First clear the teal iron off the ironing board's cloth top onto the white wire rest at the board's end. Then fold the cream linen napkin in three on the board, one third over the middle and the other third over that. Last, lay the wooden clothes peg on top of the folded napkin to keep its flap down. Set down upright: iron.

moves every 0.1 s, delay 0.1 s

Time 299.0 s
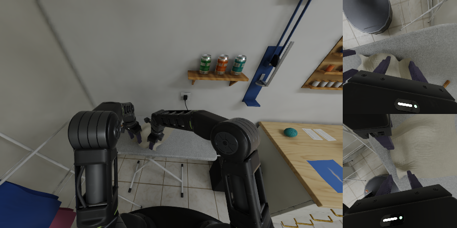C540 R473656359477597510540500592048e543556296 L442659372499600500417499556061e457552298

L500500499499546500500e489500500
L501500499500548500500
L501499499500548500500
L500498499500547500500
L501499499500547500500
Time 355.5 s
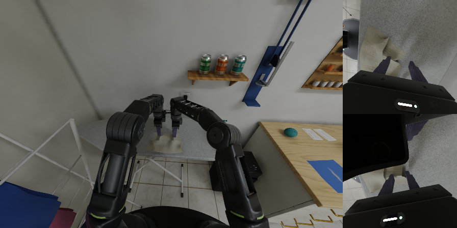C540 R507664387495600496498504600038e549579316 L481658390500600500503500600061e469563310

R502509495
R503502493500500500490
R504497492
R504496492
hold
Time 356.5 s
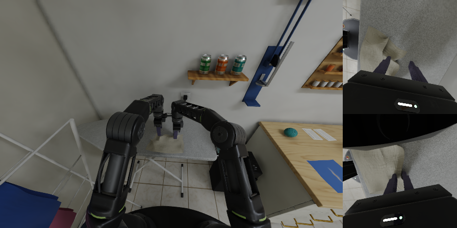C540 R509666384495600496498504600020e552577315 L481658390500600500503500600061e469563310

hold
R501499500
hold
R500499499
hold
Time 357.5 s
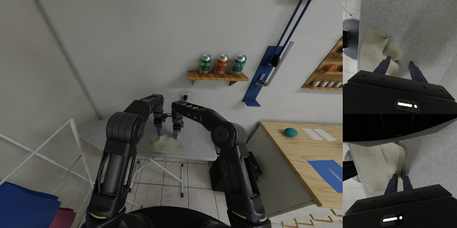C540 R509666384495600496498504600014e552577315 L481658390500600500503500600061e469563310

R501501496
R500499498
R500498498
R500497498
hold
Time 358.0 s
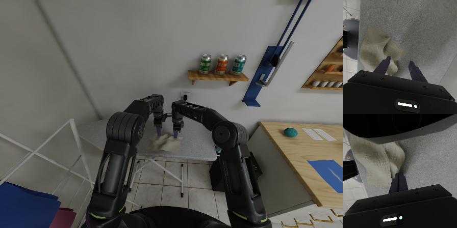C540 R509666383495600496498504600002e553576314 L481658390500600500503500600061e469563310

hold
hold
R505494502500501500500
R509489505499503500500
R512487507499504500500
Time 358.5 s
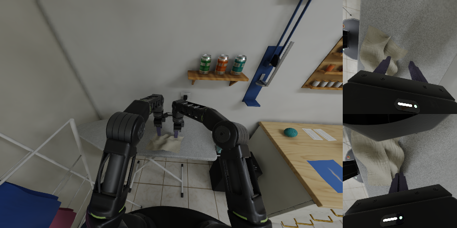C540 R511664384495600496499504600002e553575314 L481658390500600500503500600061e469563310

R512489508499505500500
R511489507499505500500
R509489503500504500500
R506487497
R503485491500501500500
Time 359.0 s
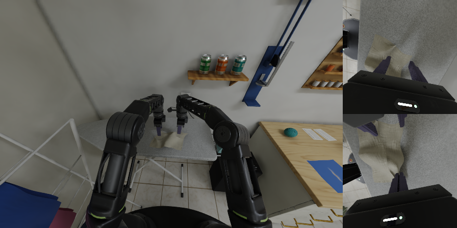C540 R516658387495600495508506600002e554576314 L481658390500600500503500600061e469563310

R499488486498500500500
R497492484
R498496489
R499498495499500500500
hold
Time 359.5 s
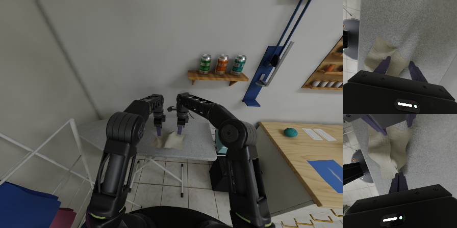C540 R516653382495600493508507599002e556571311 L481658390500600500503500600061e469563310

hold
hold
hold
L499499494500507500538
L498499490500514500500
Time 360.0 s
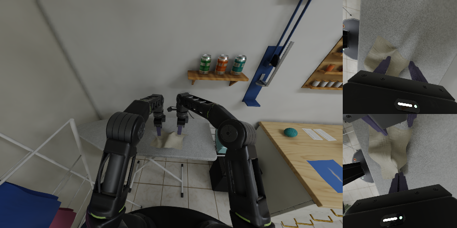C540 R516654381495600492508508599002e556571311 L481658389500600500505500600061e469563310

L497499488500517500500
L497502487499517500500
L497506488499517501500
L498510489499516500500
L498512492499511500500
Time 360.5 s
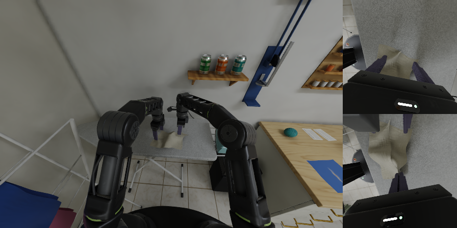C540 R516654381495600492508508599002e556571311 L480660383499600499536502593090e465560307

L498514495500506500500
L500514496500503500500
L500511498
L500508499
L499506499
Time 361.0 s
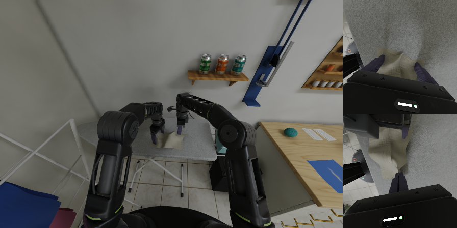C540 R516654381495600492508508599002e556571311 L479667382499600498544502590099e464561308

R499500500 L497504499500498500500
R498501502 L494502499500496500500
R496503504 L490502499499494501500
R494504505501500500500 L486502499499492501500
R493505506 L483502498499490501500
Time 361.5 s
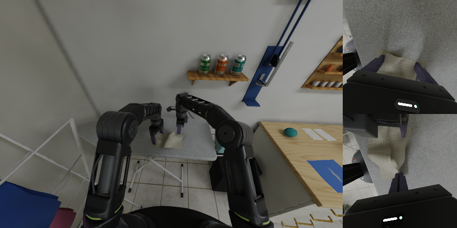C540 R514655383495600492508508599002e555573313 L477668382500600499539501592099e464561309

R492506507501501500500 L481502498499489501500e500501501
R492508507 L480502498499489501500
R493508507501500500500 L481502498499489501500
R493508507 L482502498499489501500
R494508506501500500500 L484502498499490501500
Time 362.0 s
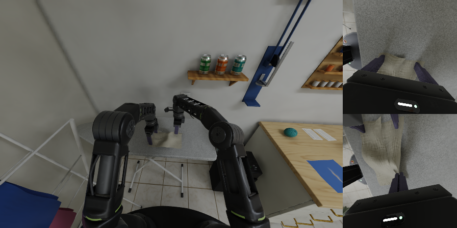C540 R510659387495600494508507599002e551578315 L469668382500600499521501598099e462560308

R496506504501500500500 L487502498499493501500
R498504502 L490502498499495501500
L493502498
hold
R500499499
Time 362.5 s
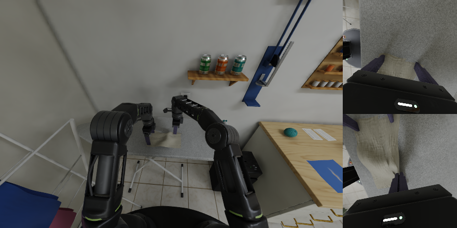C540 R509662389495600494508506600002e548581317 L465668382500600499513501599099e460560308

hold
L496502498
R497499499501500500500 L493502498
R493499499 L490502498
R489499499502500500500 L485501497
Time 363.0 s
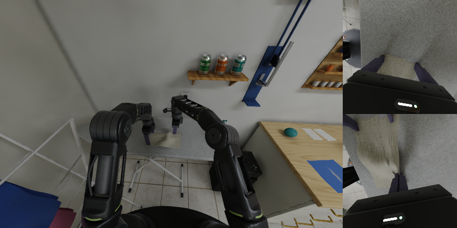C540 R508662389494600495508505600002e548581317 L464668382500600499513501599099e460560308

R487499499 L482501497
R486499499502500499500 L482501497
R486499499503500499500 L483501497
R489500499 L486501497
R493499499 L490500497
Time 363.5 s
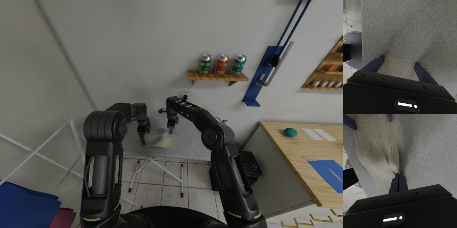C540 R501662389495600499508501600002e545581316 L456668382500600499512501599099e456559308

R497499499 L494495498
L498489499499499501490
R500498498501500501500 L505482503500499500460
R501497497 L511480509500499500460
R503495496 L519484517500499500460
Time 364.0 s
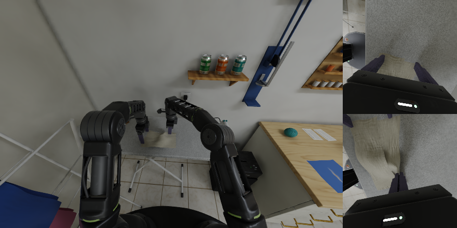C540 R499661389495600500508501600002e544580316 L455663382500600499511501599099e456558306

R503494496500500501500 L525489524501498500460
R503493496500500502500 L526495526501498500464
R503494496501500502500 L524499524501499500500
R502495497 L517501516501499500500e513517512
R501497497 L510500509
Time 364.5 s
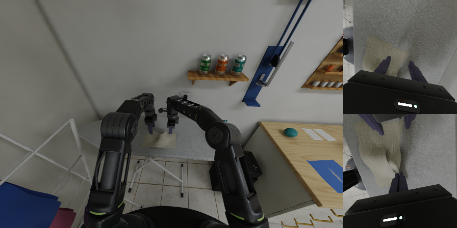C540 R500658387492600501508500600002e547577314 L467659395500600499509501600055e462566314

hold
hold
hold
hold
hold
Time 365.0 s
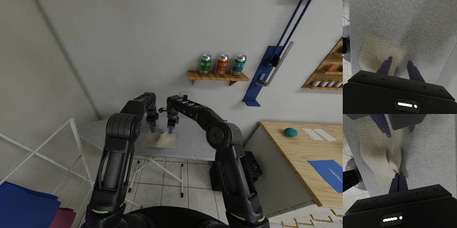C540 R500658387492600501508500600002e548576314 L469659397500600499508501600050e464568315

hold
L504503498501506500500
L508507496501512500497
L510512495500514500500
L510515495500513500500
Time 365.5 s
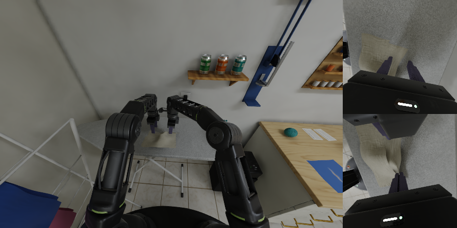C540 R500658387492600501508500600002e548576314 L471661396500600500520500598050e464568315

L506514496500509500500
R501499499 L504511497500505500500
R503498497500497500500 L501507499500502500500
R505497494500494500500 L500504499
R508495491500491500500
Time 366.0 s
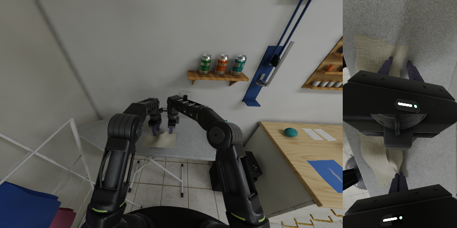C540 R501658386492600501505500600002e548575314 L473668395500600500531500595047e465569316

R509495489500489500500
R509494490500490500500
R508495491500492500500
hold
hold
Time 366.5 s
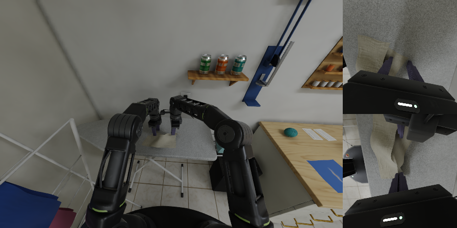C540 R505656382492600500488500599002e553571311 L474668395500600500531500595047e465570316

hold
R501498499
hold
hold
R498501503500502500500 L496501500
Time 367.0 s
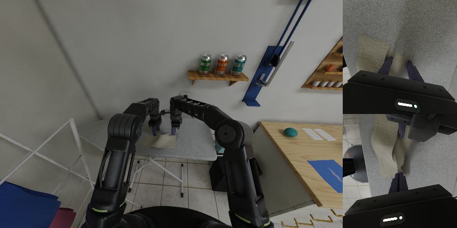C540 R505656382492600499488500599002e553571311 L474668395500600499531501595047e465570316

R495504507500505500500 L493501501501499500500
R491507511500507500500 L489501502501497500500
R489509513500508500500 L486501502500496501503
R488510514500509500500 L484501503500496501500
R489509513501508500512 L483501503501496500500
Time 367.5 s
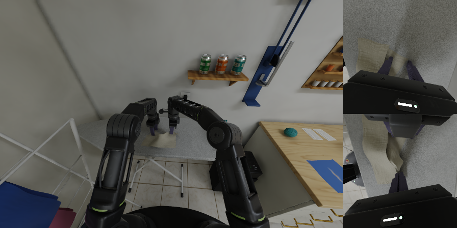C540 R501660388492600499499501600002e548577314 L469668396500600499527501596048e463570317

R492506509501506500500 L483501502501496500500
R495504506501504500500 L485501501500497500500
R498504503 L488501501500498501500
R499506500 L490501501500498501500
R500508499 L490501501501497500500
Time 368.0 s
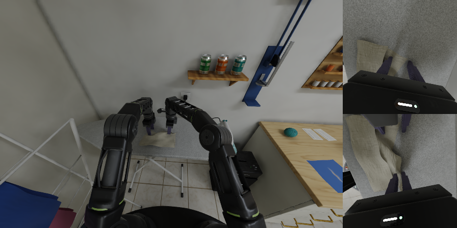C540 R498663392493600501508500600014e543583317 L462668398500600499522501598050e460571318

R501509499 L490501501
R501507499 L489501501500498501500
R500505499 L489501501500497501500
R500503499 L490501501
L491501501501499500500
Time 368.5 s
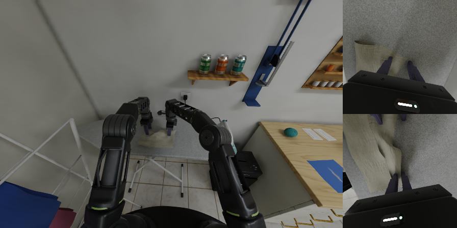C540 R498667392493600501507500600014e543584318 L458668399500600500517500599050e458572318

hold
hold
hold
hold
R501499499500501500493 L498495499
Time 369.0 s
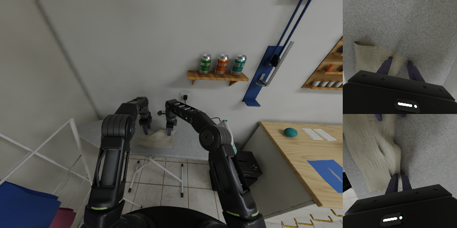C540 R498668392493600501507500600014e543584318 L456668399500600500516500599051e457572319

R501498498500501500493 L499488499
R501497498500500500493 L506480497
R501497498 L513476496500502500500
L520480495e512494495
R500498498500500499495 L524487495e514496496
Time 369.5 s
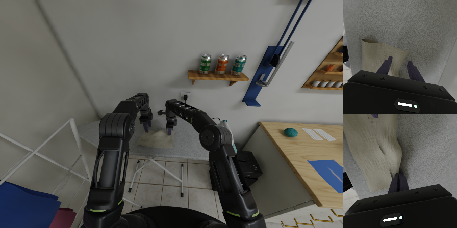C540 R498667391493600501508500600004e544584318 L459660398500600500518500598050e458569316

L522497495
R500498498500500499500 L516506497
L509513500
L503516502
L500516503
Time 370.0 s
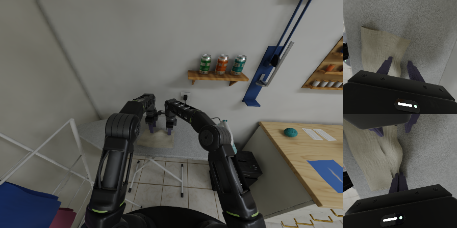C540 R498666391494600501508500600002e543584317 L468662397500600500518500598050e463569316

L499514503
L497510502
L495506501
L494503500
L494501500
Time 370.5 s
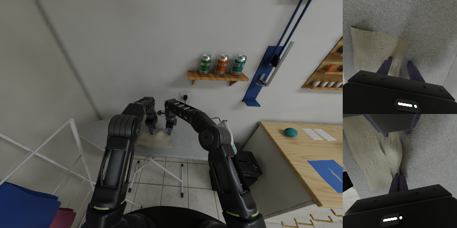C540 R498667391494600501508500600002e543584317 L466668399500600500518500598051e463573319

L495501500
hold
hold
R501495497501498500500 L499501499501500501500
R502490494502496500500 L499501499502500500500
